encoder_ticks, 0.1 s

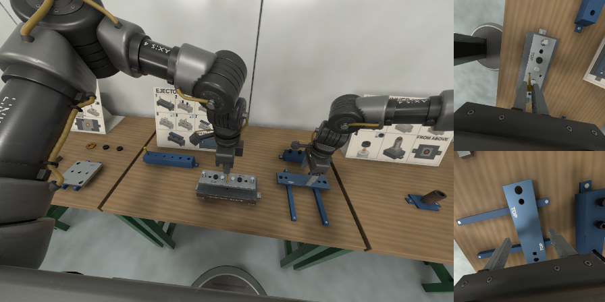R joints 109 34 -124 105 -64 9 -109, 519 -283 72, 0 0 -100, 100 -5 0, 76. L joints 118 5 -105 111 -68 21 104, 432 33 186, 0 0 -100, 100 -5 0, 11. Torso joints 731. Base. Camera 130 7 578, 69 6 -72, 9 -100 0
3284,2439,634,3238,1323,2152,804,76,3388,2107,853,3316,1271,2290,3227,11,731,0,0,2048

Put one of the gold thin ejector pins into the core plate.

3284,2439,634,3238,1323,2152,803,76,3380,2106,850,3318,1273,2282,3229,9,731,0,0,2048
